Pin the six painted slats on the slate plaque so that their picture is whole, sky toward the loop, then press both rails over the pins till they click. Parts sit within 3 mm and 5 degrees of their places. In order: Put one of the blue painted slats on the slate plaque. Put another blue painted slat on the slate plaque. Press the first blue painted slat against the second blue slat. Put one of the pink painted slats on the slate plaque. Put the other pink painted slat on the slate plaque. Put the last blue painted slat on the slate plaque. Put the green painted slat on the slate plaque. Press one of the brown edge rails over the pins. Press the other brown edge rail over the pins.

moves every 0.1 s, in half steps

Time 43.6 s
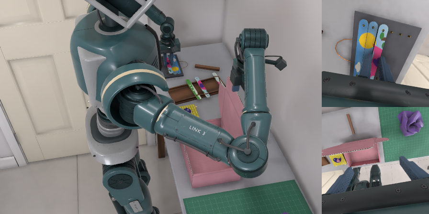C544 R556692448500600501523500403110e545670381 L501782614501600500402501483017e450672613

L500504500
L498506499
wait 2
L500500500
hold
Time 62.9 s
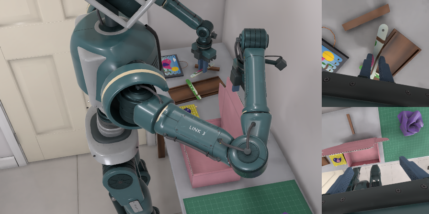C544 R556692448500600501523501403110e545670381 L540772588500600500562500422017e480678608

L461498521500538500500
L459498522500538500500e468484512
L457500522499538502500e466482512
L457498522500538500500e460492510
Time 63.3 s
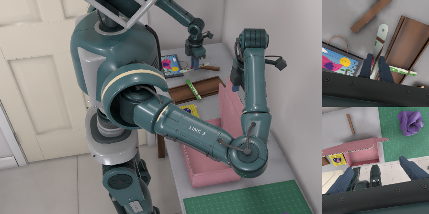C544 R556692448500600501523501403110e545670381 L531771593500600500537500407017e472675611

L457498522500538500500e458492510
L457500522500538500500
L457500522500538500500
L457500524500538500500
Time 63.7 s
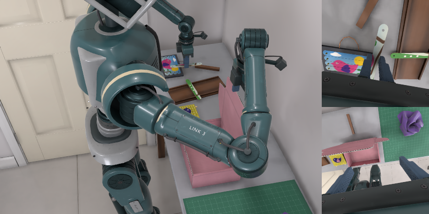C544 R556692448500600501523501403110e545670381 L521771598500600500508500400017e462674613

L457500522500538500500
L457502522500538500500
L459502520499538502500
L462500519501538502500
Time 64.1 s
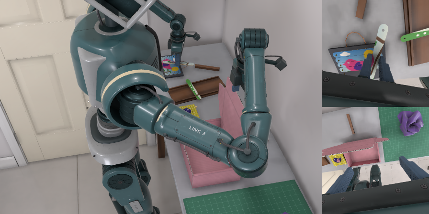C544 R556692448500600501523501403110e546670381 L512771602500600500479500402017e454672613

L464500519502538501500
L464502518500538500500
L467504516500538500500
L469504517500538500500
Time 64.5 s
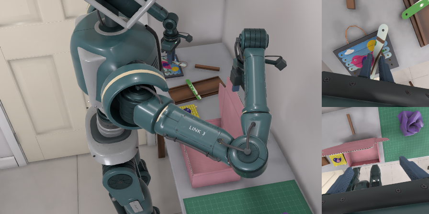C544 R556692448500600501523501403110e546670381 L504772606500600501452501412017e446671613

L473502516500538500500
L474502514500538500500
L476504512500538500500
L479504511500538500500
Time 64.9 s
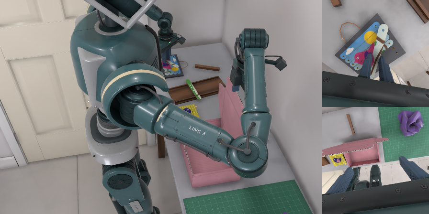C544 R556692448500600501523501403110e546670381 L499772609500600501429500430017e442670612

L481504509500538500500
L483506508500538500500
L485508509500538500500
L485508509500538500500
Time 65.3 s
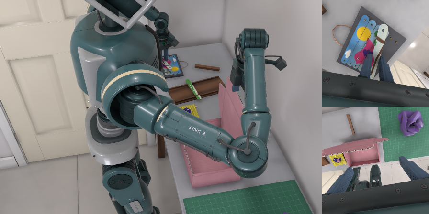C544 R556692448500600501523501403110e546670381 L495774611500600500412500453017e439669612

L486506507500538500500
L488508505500538500500
L490510506500534500500
L493512504500526500500
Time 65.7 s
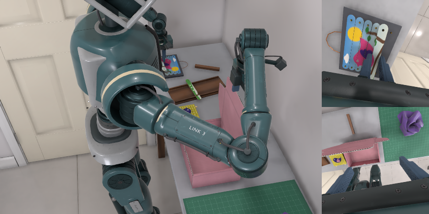C544 R556692448500600501523500403110e546670381 L492776612500600500402500478017e438669612

L496518501500514500500
L500524500
L499520502
L502514501
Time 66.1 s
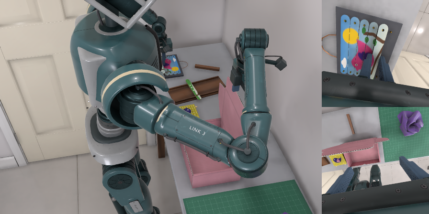C544 R556692448500600501523500403110e546670381 L492780612500600500402500482017e441670612

L500508500
hold
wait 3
L500502500
hold
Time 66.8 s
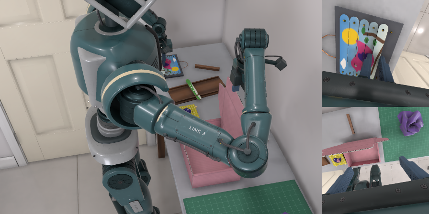C544 R556692448500600501523500403110e546670381 L492781612500600500402501482017e442671612

L500504500
L500506500
L500508500
hold
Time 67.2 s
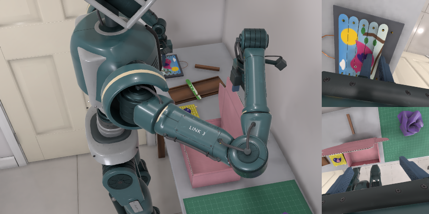C544 R556692448500600501523500403110e546670381 L492782612500600500402500482017e443671612

hold
hold
L500500500500500500514
L500500500500500500510
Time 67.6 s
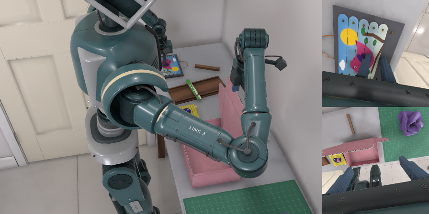C544 R556692448500600501523500403110e546670381 L492782612500600500402500482028e443671612

hold
hold
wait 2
L500488500
L500478500500500500503
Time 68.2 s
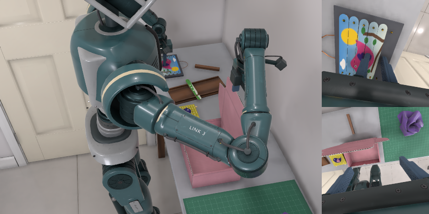C544 R556692448500600501523500403110e546670381 L492781612500600500402500482027e442671612

L500474500
L502474501
L503478497
L507482489
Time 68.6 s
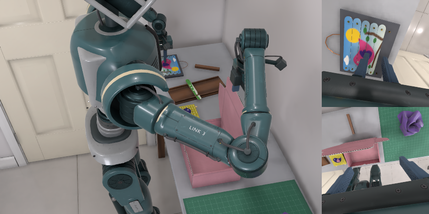C544 R556692448500600501523500403110e546670381 L492775612500600500402500482030e438669612

L518482480500498500500
L527482468500496500503
L540484451500494500500
L552486437500492500504
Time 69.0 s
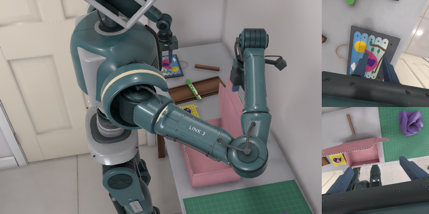C544 R556692448500600501523500403110e545670381 L500772603501600500402501479034e441670612

L559488427500492500500e560512508
L562492421500492500500e573510505
L564496422500492500500
L560504421499490502500
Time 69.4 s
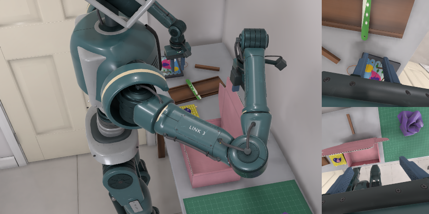C544 R556692448500600501523500403110e545670381 L513770586500600501404500472034e456673613

L562508421500490500500
L564512422500492500500
L556516430498492499500e584518479
L543520445498494499500
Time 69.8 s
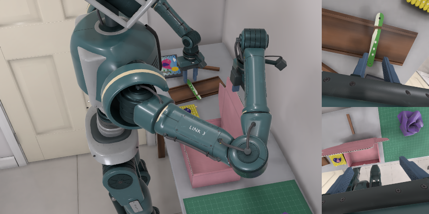C544 R556692448500600501523500403110e545670381 L526773571500600500406500466034e475677610

L527520468
L513524483500498500500
L504528493
L502530501
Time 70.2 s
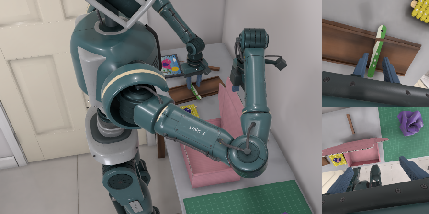C544 R556692448500600501523500403110e545670381 L529779567500600500406500465034e482681607

L499524502
L499516502
L498510499
L500508500
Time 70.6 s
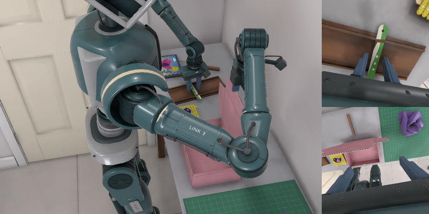C544 R556692448500600501523500403110e545670381 L529782568500600500406500465034e483683606

L500504500
hold
L500500500500500500496
L500500500
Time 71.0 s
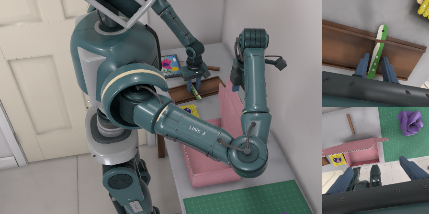C544 R556692448500600501523500403110e545670381 L529783568500600500406500465030e483683606

L500500500500500500496
hold
L500500500500500500496
hold
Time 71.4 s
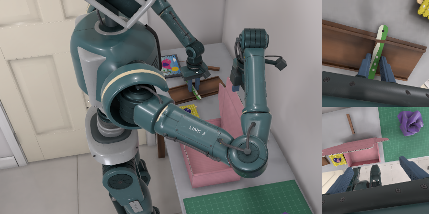C544 R556692448500600501523500403110e545670381 L529783568500600500406500465022e483683606

L500500500500500500496
hold
L500500500500500500496
hold
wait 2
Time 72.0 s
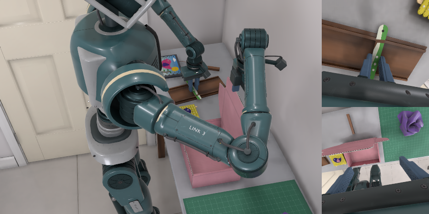C544 R556692448500600501523500403110e545670381 L529783568500600500406500465017e483683606

L500492500
L500484500500500500506
L500480500
L500480500
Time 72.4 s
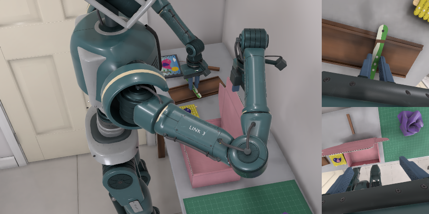C544 R556692448500600501523500403110e545670381 L529779568500600500406500465017e482682607

L500482500
L499482502
L494484507
L488486513500502500500
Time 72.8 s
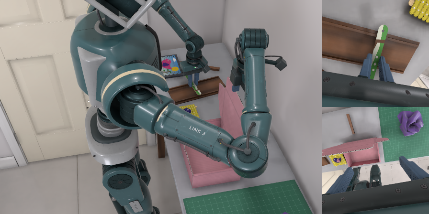C544 R556692448500600501523501403110e545670381 L528776569500600500406500465017e480680608

L477486525500504500500
L466484536500504500500
L453486552500506500500
L442488561500508500500
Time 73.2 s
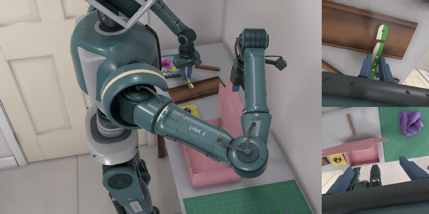C544 R556692448500600501523501403110e545670381 L520773578500600500405500469017e470677611

L437490568500508500500
L436492572500508500500
L436498570500508500500
L437502568500508500500
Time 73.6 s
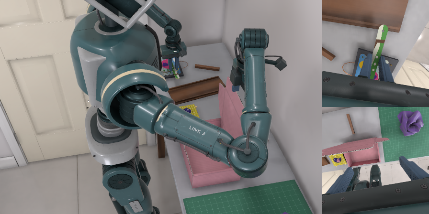C544 R556692448500600501523501403110e545670381 L505771593501600500403501475017e451672613

L434506571499508502500
L434508571502508501500
L440512565502506501500
L451512553500506500500
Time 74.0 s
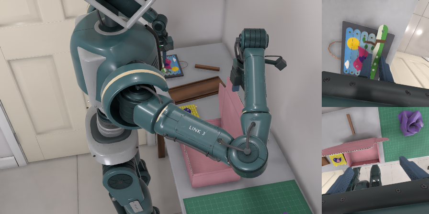C544 R556692448500600501523501403110e545670381 L492773607500600500402500480017e437669612

L465514538
L479516524500502500500
L489522510
L497524503
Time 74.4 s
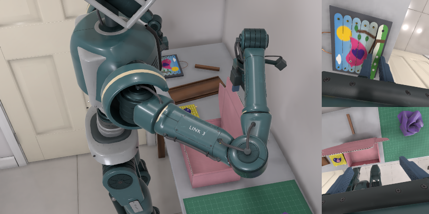C544 R556692448500600501523501403110e545670381 L487777611500600500402500482017e436668611

L502520501
L501516498
L501512498
L500506500
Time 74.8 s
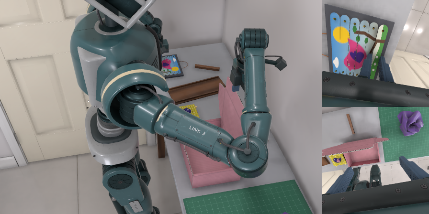C544 R556692448500600501523500403110e545670381 L488781611500600500402500482017e438669612

L500504500
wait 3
L500500500
L499502502
hold
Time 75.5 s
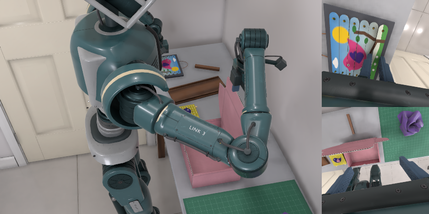C544 R556692448500600501523500403110e545670381 L488781611500600500402500482017e439670612

L500504500
L500504500
L500506500
hold
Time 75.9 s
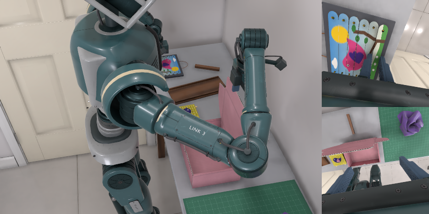C544 R556692448500600501523501403110e545670381 L488782611500600500402500482017e440670612

hold
hold
L500500500500502500514
L500500500500500500510
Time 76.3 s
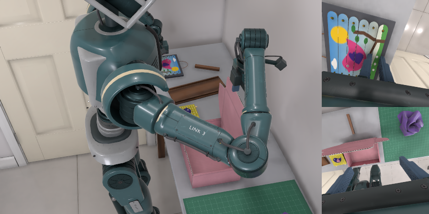C544 R556692448500600501523500403110e545670381 L488782611500600500402500482022e440670612

L500500500500500500500
hold
hold
hold
L500486500
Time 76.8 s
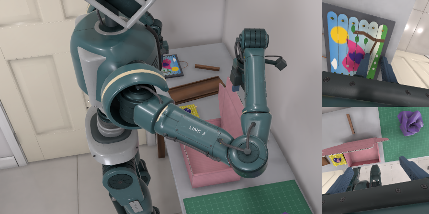C544 R556692448500600501523500403110e545670381 L487782611500600500402500482027e440670612

L500474500500500500503
L500472500
L500476500
L502482501500498500500
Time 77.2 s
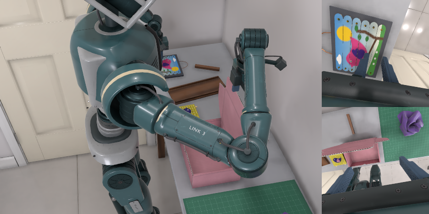C544 R556692448500600501523500403110e545670381 L488776611501600500402501482030e436668611

L506488500500496500500
L513490499500494500500
L519490499500492500503
L527490499500486500500
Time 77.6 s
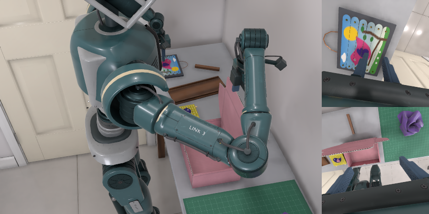C544 R556692448500600501523500403110e545670381 L491774611501600500403501477033e436668611

L534490497500482500500
L542490497500478500500
L552490499500472500500
L558492499500468500500
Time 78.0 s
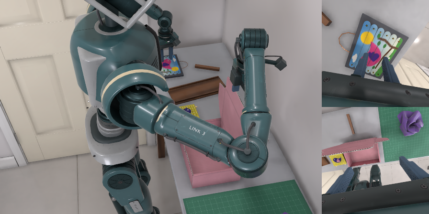C544 R556692448500600501523500403110e545670381 L501772611500600500409501459033e441670612

L563492496500468500500
L565494496500466500500e559506505
L567496497500464500500
L563498498500468500500
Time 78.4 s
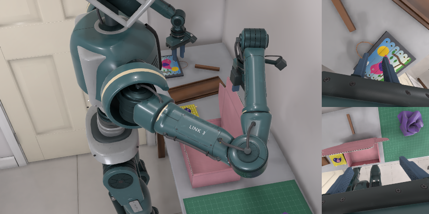C544 R556692448500600501523500403110e545669381 L515771610500600500423500437033e453671613

L559500497500468500500
L563502496500466500500
L566504495500464500500e564510492
L567506495500464500500e567508489
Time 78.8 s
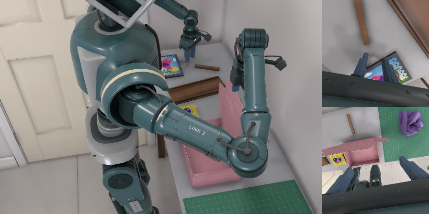C544 R556692448500600501523500403110e545670381 L529771609500600500442500419033e466674612

L567506497501466498500
L565508498500466500500
L558510499500470500500
L549512496500476500500
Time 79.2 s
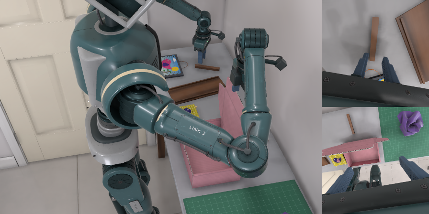C544 R556692448500600501523500403110e545670381 L543773609500600500463500407033e479677609

L538512498502480501500
L529512499502484499500
L519514499501490498500
L508518500500494500500
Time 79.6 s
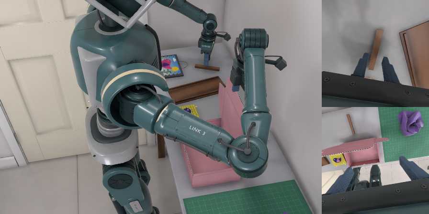C544 R556692448500600501523500403110e545670381 L548776608500600500473500404033e485680606

L504520501
L502526501
L500528500
L500524500
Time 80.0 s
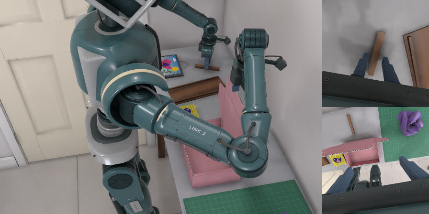C544 R556692448500600501523500403110e545670381 L548782609499600500474500404033e488683604

L500518500
L500514500
L500512500
hold
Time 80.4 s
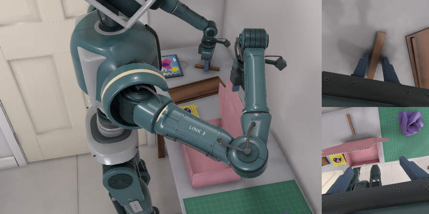C544 R556692448500600501523500403110e545670381 L548785609500600500473500404033e489685603

hold
L500498500500500500467
hold
hold
